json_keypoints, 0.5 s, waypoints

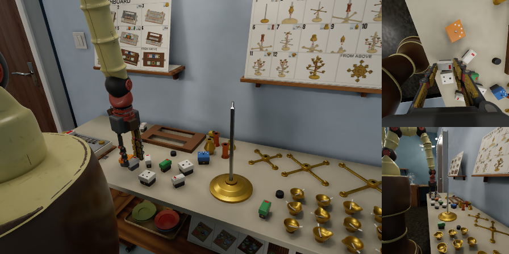R 434 -22 90, 0 0 -100, 92 -38 0, 44. Base. Camera -246 -476 593, 85 28 -45, 28 -96 -5
{"arm": {"points": [434.1, -21.8, 209.8, 404.3, -9.9, 89.8, 463.3, -34.5, 89.7]}, "base": [0.0, 0.0, 0.000]}

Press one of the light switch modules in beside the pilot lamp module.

{"arm": {"points": [433.7, -19.9, 224.1, 408.0, -9.6, 104.1, 458.8, -30.8, 104.0]}, "base": [0.0, 0.3, 0.000]}
